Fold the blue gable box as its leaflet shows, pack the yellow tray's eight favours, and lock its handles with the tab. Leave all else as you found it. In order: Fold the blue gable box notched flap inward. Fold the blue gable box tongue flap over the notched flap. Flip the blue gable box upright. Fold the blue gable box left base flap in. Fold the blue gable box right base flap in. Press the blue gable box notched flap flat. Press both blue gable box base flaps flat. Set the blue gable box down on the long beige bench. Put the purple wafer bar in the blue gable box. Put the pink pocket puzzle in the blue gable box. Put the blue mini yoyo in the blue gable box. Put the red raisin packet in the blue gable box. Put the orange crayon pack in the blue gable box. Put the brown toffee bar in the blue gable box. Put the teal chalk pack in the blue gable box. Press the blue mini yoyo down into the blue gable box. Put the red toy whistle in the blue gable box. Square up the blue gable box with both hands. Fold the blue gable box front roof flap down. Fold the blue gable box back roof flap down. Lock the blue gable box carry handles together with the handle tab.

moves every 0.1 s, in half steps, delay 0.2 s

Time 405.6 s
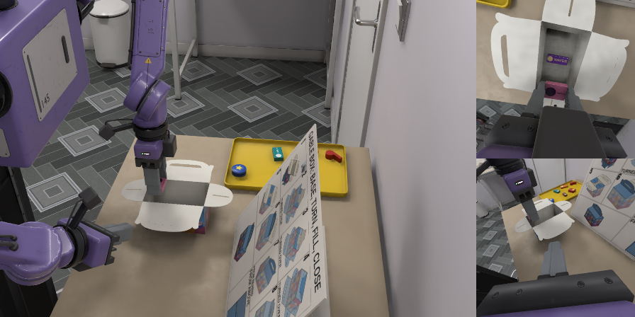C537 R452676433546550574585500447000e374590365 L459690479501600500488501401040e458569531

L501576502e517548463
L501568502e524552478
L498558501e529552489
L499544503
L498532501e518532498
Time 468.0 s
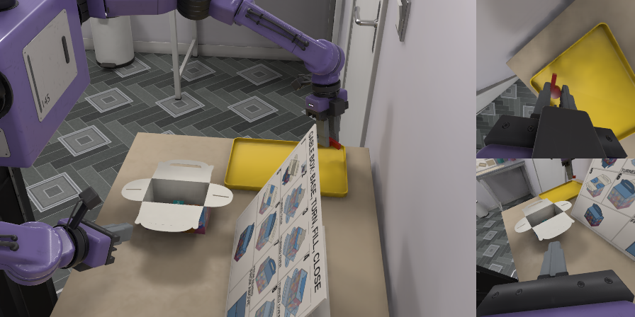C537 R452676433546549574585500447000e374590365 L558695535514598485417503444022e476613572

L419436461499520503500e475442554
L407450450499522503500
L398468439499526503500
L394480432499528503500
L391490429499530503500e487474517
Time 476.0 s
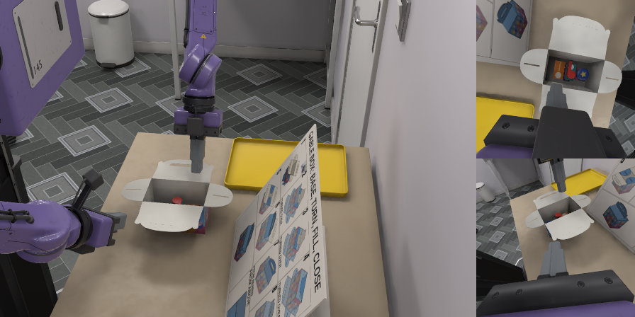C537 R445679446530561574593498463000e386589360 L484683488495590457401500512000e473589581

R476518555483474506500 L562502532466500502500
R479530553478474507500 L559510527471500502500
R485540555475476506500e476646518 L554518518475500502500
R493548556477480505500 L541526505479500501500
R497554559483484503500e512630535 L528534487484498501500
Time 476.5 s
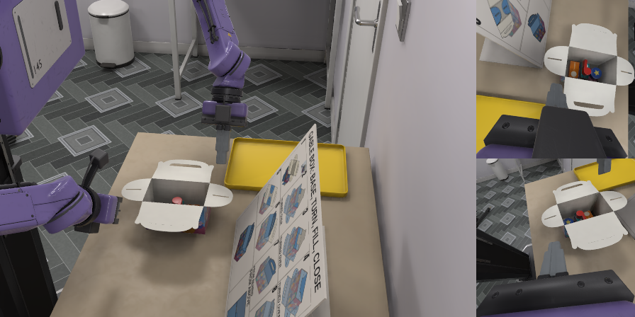C537 R441684457514571569598499482000e386607360 L496685493493579439401500512000e466601593

R501554558489488502500e525608536 L515544472
R503554553 L503552456
R504548547 L497556450497500499500
R504542540 L492552450
R504534533 L494544457
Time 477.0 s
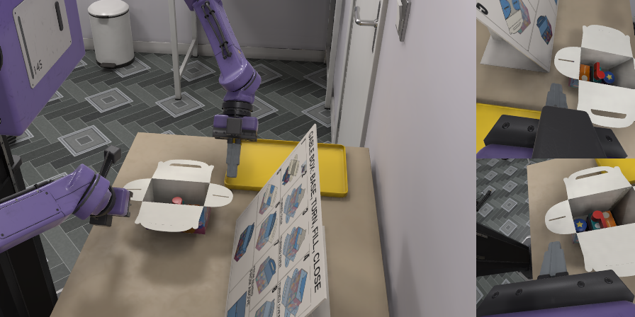C537 R441695469508575566599499488000e389629367 L498694487493575434401500512000e468610589

R501524528 L495530465
R501514521 L498518475
R501508513 L498510485
hold
hold
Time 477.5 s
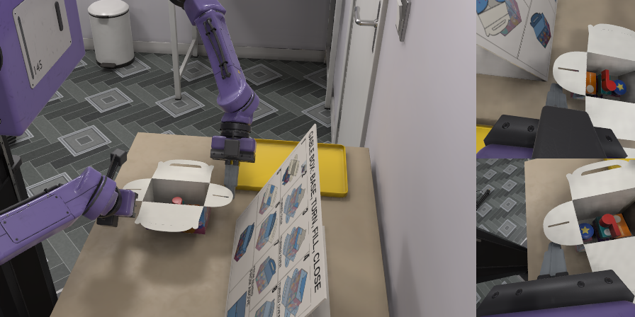C537 R442699473508575566599499488000e390637372 L498699481493575434401501512000e470614582

hold
R500488500 L500488500
R499476498 L498476501
R502464499 L498464501e500480512
R502460499 L497458502
R506456501 L494456502
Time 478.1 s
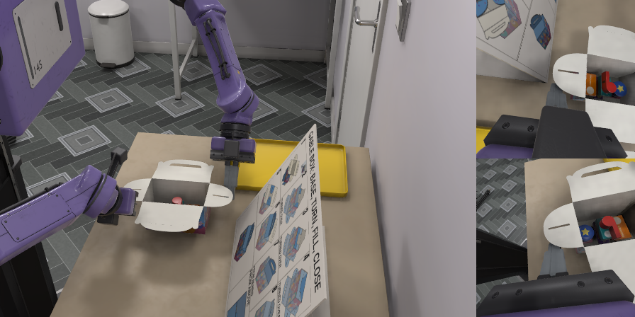C537 R442696473508575566599499488000e390636371 L497697481493575434401501511000e470613583

R508456502 L490456499
R514458503 L485458498
R520458506 L480460494
R527464509 L473464491
R535468514 L466468488e500476504
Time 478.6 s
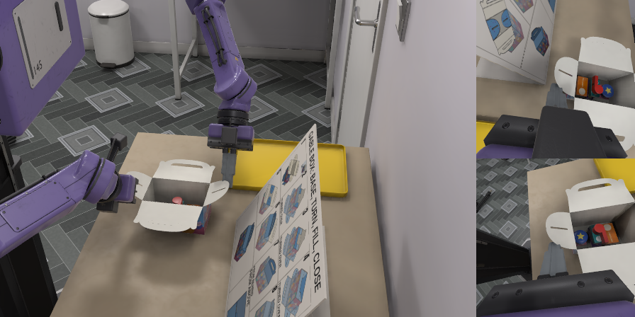C537 R443688474508575566599499488000e392634369 L496689481493575434401501511000e470606585

R540474515e528524518 L461474487
R545480514 L455480486
R547486515 L454486487
R549492514 L451492486
R547500511 L453500489
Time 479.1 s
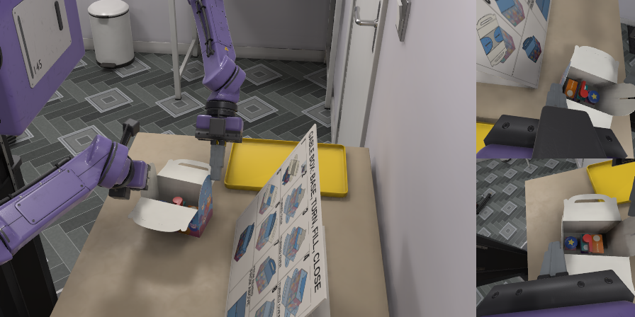C537 R451683476508575566599499488000e398638373 L488683478493575434401501511000e471602585

R542508507 L455508493
R536516505 L460516497
R533522503e512520519 L467522497
R526528500 L473528498
R519528500 L478530499
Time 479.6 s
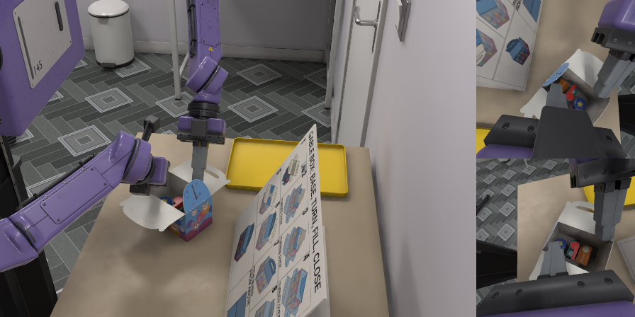C537 R460684478508575566599499488000e404641376 L479685476493575434401501511000e472598583

R511522498 L486522500
hold
hold
hold
hold
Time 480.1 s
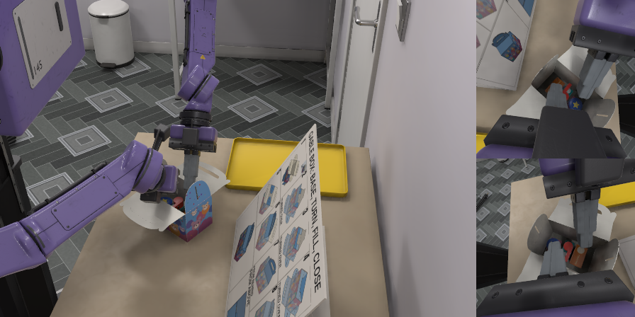C537 R463688478508575566599499488000e404643378 L476689476493575434401501512000e473599581

hold
R501508513 L498508489
R500516523 L497516481
R495520522 L503520482
R488518510 L512518493
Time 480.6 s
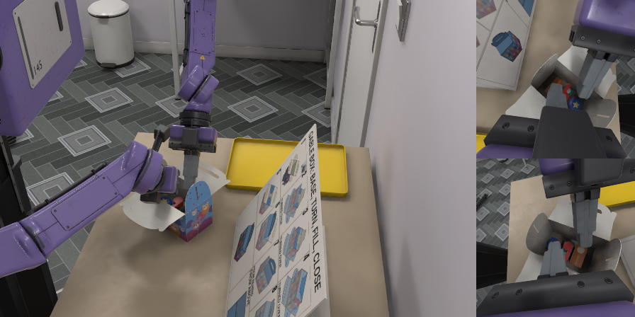C537 R463689479508575566599499488000e405644379 L476689475493575434401501512000e473599579

R484512501 L517510501
R485506495 L513504506
R489500493 L510500508
R494500490e491498496 L506500510
R497500488 L505500511
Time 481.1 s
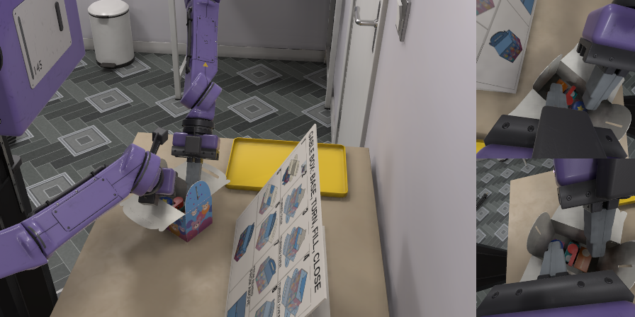C537 R460691480508575566599499488000e403645379 L478692474493575434401501512000e473602579

R496502486 L504502514
R497502483 L503502517
R498502482 L503502519
R500502481 L504502521
R500502481e500482486 L504504521
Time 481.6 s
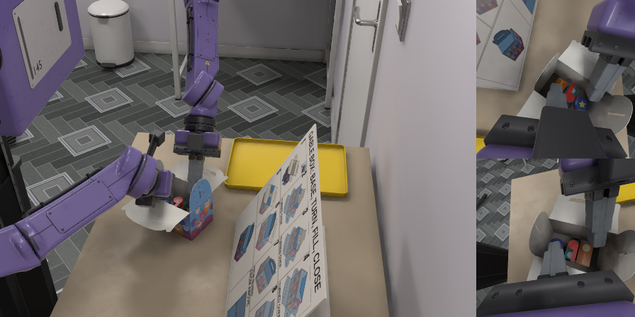C537 R460691478509575566599499488000e402644378 L478691477493574433401501512000e472602581

R500504481 L503504519
R499504484e507478484 L502506518
R499506487 L502506515
hold
R499506491497500502500
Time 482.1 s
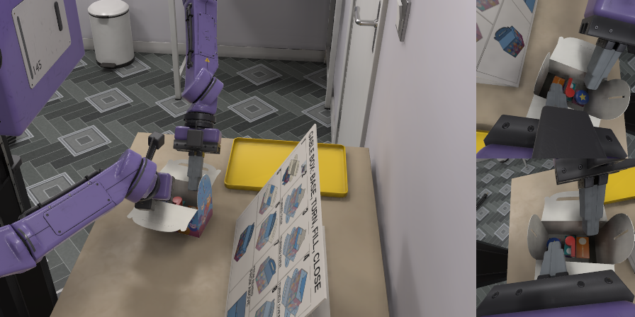C537 R460690476509574567599499488000e402640375 L478691479493574433401501512000e471602584

hold
hold
hold
R498496494 L506498506
R498486497 L506488506
